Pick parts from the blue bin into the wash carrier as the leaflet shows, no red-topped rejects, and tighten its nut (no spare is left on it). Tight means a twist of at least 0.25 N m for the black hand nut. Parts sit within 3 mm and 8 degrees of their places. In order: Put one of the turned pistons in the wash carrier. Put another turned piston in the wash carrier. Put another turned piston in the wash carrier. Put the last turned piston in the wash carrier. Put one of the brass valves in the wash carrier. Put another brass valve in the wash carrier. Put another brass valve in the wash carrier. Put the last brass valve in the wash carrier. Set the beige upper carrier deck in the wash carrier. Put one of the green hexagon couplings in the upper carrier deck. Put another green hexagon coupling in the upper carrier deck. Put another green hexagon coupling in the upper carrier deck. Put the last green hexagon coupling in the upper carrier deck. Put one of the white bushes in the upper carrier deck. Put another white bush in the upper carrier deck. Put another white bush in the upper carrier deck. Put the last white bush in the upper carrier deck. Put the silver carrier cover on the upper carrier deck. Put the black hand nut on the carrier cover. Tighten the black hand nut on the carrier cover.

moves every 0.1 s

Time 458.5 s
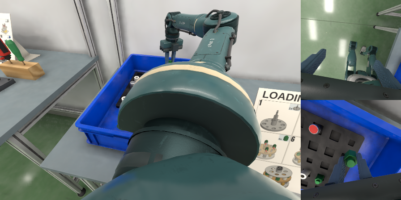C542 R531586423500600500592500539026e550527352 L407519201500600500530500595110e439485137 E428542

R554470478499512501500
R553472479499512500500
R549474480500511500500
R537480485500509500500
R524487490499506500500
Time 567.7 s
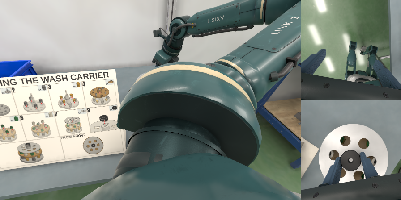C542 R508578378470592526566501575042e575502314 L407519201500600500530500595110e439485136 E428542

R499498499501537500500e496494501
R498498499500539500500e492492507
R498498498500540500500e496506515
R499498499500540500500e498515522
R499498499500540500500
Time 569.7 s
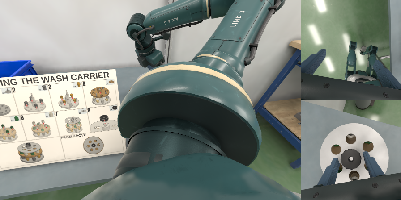C542 R509577378531592524564498423056e558503338 L407520201500600500530500595110e439485137 E428542

R499500501493475500500
R499501501490463500500
R499501501487454501500e519509488
R499501500486450501500
R500501500486450501500
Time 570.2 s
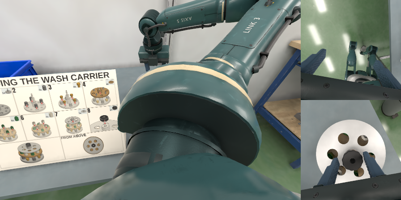C542 R508578378511598519599490493056e566506332 L407520201500600500530500595110e439485137 E428542

R500501499486450501500e510516498
R500501499486450501500
R500501498488450501500
R500501498490449502500e504517505
R501500499495448500500
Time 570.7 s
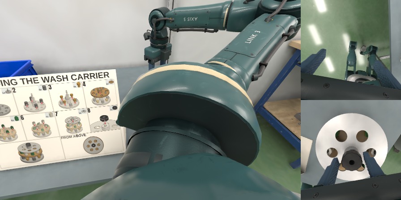C542 R508578377497600499562502578056e570515333 L407520201500600500530500595110e439485137 E428542

R501500500500447497500
R501500500502448497500
R500500500501448498500e501509503
R500500501500448499500
R500500500500448499500
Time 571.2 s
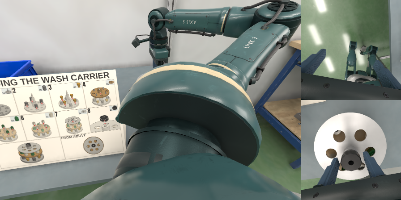C542 R508578377500600500469500595056e570519334 L407520201500600500530500595110e439485136 E428542

R500500500500448499500e501509502
R500500500500448499500
R500500501500448499500
R500500500500448499500
R500500500500448499500e500507502
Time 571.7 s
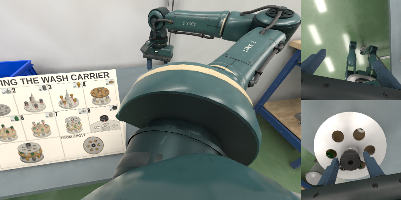C542 R508578377500600500403500525056e571523335 L407520201500600500530500595110e439485137 E428542

R500500500500448499500
R500500500500448499500e501507501
R500500500500448499500
R500500500500455499500
R500500500500464499500e501506501
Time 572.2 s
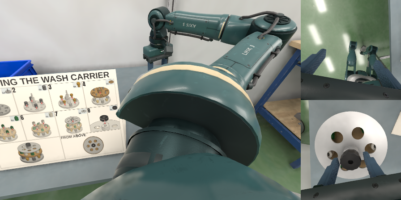C542 R509578377500600500421500439056e571526336 L407520201500600500530500595110e439485137 E428542

R500500500500478500500
R500500500500492500500
hold
hold
R500501500
R501502500499500500460
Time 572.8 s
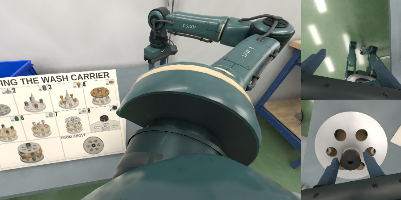C542 R508578377500600500429500429056e571527336 L407520201500600500530500595110e439485137 E428542

R501501500499500500460
R500500500500500500460
R500500500500500500460
R500500500500504500490
R500500500500525500490
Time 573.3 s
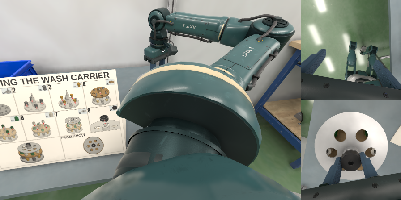C542 R509579377500600499428499431041e571527336 L407520201500600500530500595110e439485137 E428542

R500500500500547500490
R500500500500557500500e499493499
R500500500500559501500
R500500500500559501500e499494499
R500500500500559501500
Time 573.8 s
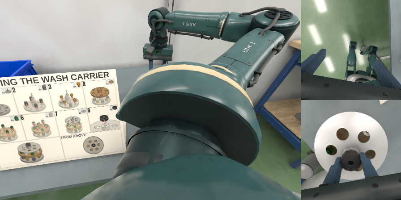C542 R509579377501600499403501525041e571523335 L407520201500600500530500595110e439485137 E428542

R500500500501559501500e500494498
R500500500501559501500
R500500500501559501500
R500500500501559501500e500493497
R500500500501559501500
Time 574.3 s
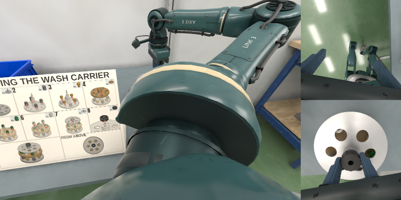C542 R509579377501600498480502598041e570519335 L407520201500600500530500595110e439485137 E428542

R500500500501559501500
R500500500501559500500
R500500500501559500500e499491497
R500500499502559500500
R500500499501559500500
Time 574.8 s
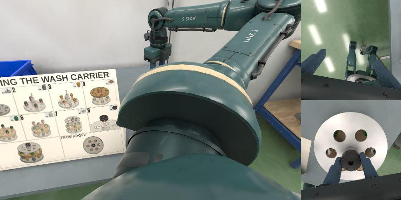C542 R509579377500600498580501561041e568513333 L407519201500600500530500595110e439485137 E428542

R500500499501558500500e497490498
R500500499501559500500
R500500499501559500500
R500500499501559500500
R500500499500559500500
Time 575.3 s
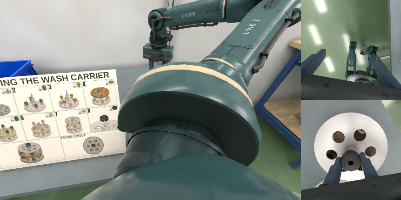C542 R509579377500600499589499455041e566507332 L407520201500600500530500595110e439485137 E428542

R499500499500558500500e493487498
R499500499500558500500
R499501499500559500500
R499501499500559500500e490484497
R499501499501554500500
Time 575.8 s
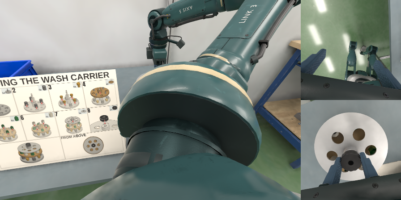C542 R509579377500600499499499400041e561498331 L407520201500600500530500595110e439485137 E428542

R499501499501534500500
R499501499501512500500
hold
hold
R499501499500499500510
